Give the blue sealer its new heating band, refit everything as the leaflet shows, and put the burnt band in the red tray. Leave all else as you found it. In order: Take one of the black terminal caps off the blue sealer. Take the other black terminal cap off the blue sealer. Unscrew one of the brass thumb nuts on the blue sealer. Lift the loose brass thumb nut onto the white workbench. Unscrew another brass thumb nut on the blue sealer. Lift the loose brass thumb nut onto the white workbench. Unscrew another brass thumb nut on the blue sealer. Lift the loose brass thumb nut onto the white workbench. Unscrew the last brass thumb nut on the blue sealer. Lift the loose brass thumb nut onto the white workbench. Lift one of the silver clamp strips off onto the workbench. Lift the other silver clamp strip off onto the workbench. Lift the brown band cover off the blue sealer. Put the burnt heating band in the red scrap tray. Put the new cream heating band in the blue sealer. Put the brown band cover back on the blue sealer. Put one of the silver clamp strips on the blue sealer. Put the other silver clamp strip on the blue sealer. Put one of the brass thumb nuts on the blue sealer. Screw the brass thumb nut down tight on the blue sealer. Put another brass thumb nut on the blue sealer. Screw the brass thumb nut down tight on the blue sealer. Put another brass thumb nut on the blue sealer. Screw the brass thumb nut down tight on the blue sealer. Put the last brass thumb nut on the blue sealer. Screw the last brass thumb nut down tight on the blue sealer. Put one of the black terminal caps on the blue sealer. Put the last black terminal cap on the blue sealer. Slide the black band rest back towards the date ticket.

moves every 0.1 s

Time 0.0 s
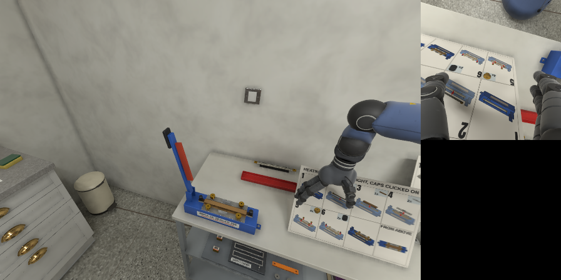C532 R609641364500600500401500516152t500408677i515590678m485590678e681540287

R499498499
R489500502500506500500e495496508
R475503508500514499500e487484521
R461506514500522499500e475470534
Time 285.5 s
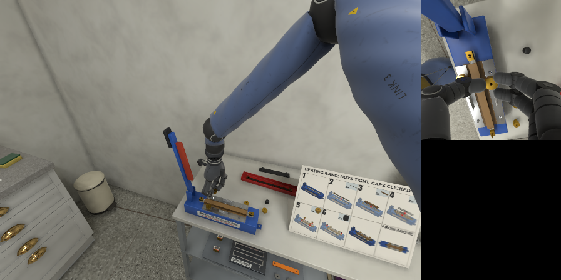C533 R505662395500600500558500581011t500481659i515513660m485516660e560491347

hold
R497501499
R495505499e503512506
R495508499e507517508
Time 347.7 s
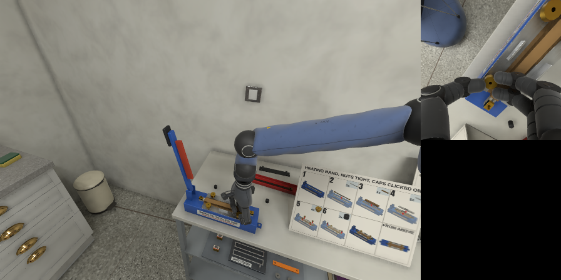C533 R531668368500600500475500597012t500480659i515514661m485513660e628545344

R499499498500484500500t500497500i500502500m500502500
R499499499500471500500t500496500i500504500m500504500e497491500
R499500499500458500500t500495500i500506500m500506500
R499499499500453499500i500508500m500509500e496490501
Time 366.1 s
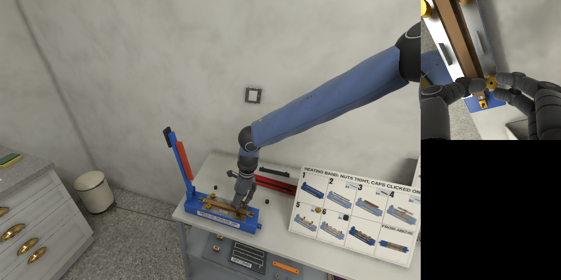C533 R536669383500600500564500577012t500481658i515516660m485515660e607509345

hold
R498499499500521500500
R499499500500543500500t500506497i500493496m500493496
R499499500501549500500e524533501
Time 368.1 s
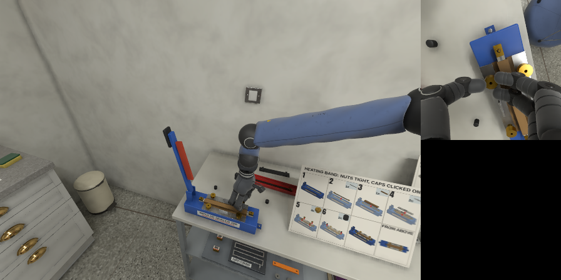C533 R536669383500600500425500434012t500480659i515515660m485514660e627539344

R499499499500547500500e505513499
R499499499500547500500
R499499499500547500500
R499499499500547500500e504513499
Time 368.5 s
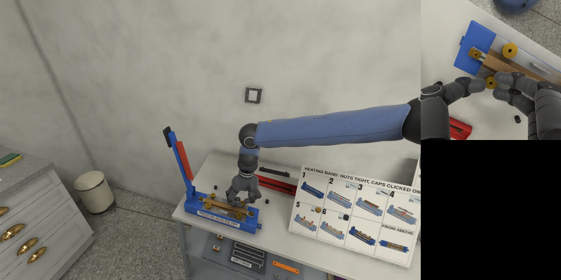C533 R536669383500600500400500492012t500481659i515515660m485514660e629545344

R499499499500547500500
R499499499500547500500
R499499499500546500500e503512499
R499499499500547500500
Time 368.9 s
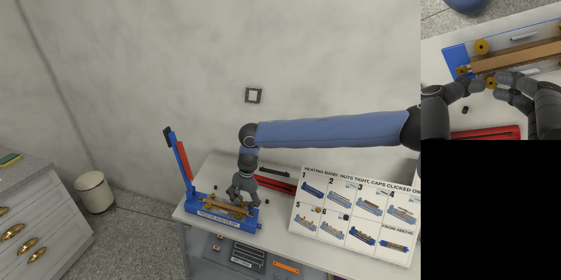C533 R536669383500600500426500567012t500481659i515515660m485514660e630550344

R499499499500547500500
R499499499501547500500
R499499499501543500500
R499499499500526500500
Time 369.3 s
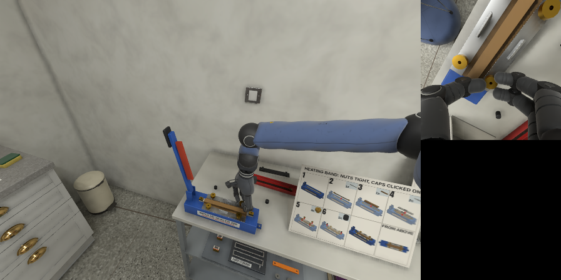C533 R536669383500600500483500599012t500481659i515515660m485514660e631556343

R499499499500509500500
Re500495500
hold
hold
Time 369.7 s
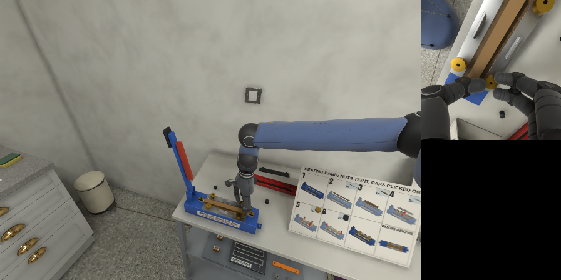C533 R536669383500600500487500599012t500481659i515515660m485514660e631555343

R499499499500499500500t500505498i500496498m500495497e500496500
R499499499500497500500t500502499i500498499m500498499e500493500
R499499499500492500500t500499500i500501500m500501500e500493500
R499499499500484500500t500498500i500502500m500502500
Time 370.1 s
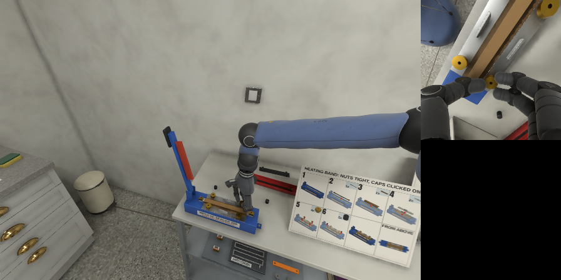C533 R536669383500600500477500597012t500480659i515515660m485515660e630552344

R499500499500471500500t500496500i500504500m500504500
R499500499500459500500t500494500i500506500m500507500e499493500
R499498499500454500500t500496500i500506500m500507500
R498497499500454500500t500498500e496488501
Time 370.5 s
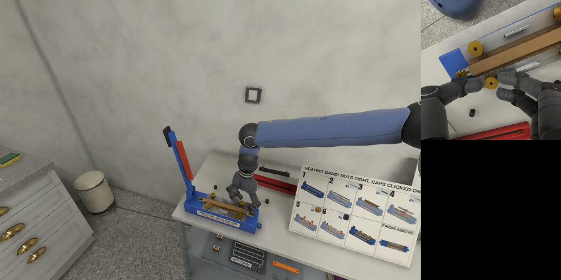C533 R536669383500600500424500566024t500475659i515521660m485521660e630548344

R499498499500454500500
R499498500500454500500t500501500
R499499499500454500500e496490501
R499499499500453499500
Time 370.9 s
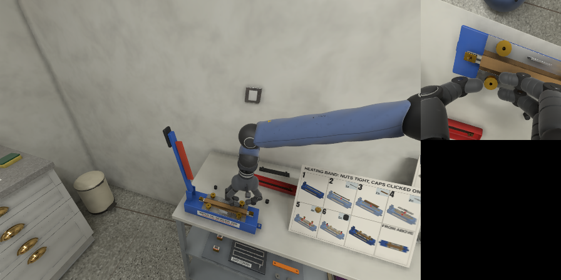C533 R536669383500600500400500500025t500476659i515522660m485523660e628543344

R499498500500454499500
R499498500500454500500e498491500
R500499499500454500500
R499499499500453500500e494488501
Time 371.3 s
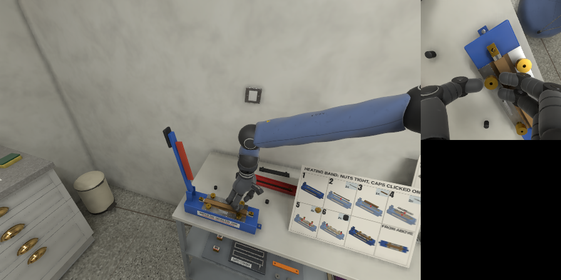C533 R536669383500600500420500441025t500476659i515522660m485523660e626538345

R499499499500453500500
R498498500500454500500
R499498500500454500500e493488501
R499498499500454500500
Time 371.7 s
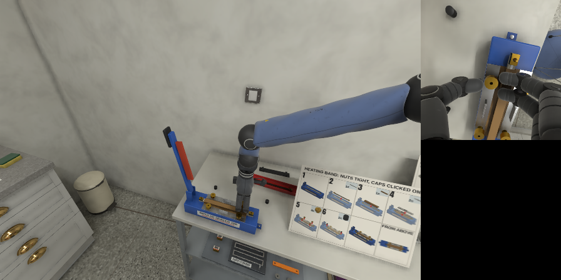C533 R536669383500600500489500401025t500476659i515522660m485523660e623532345

R499498499500454500500
R500498499500454499500e492487501
R499499499500453499500
R499499499500452500500e490486501
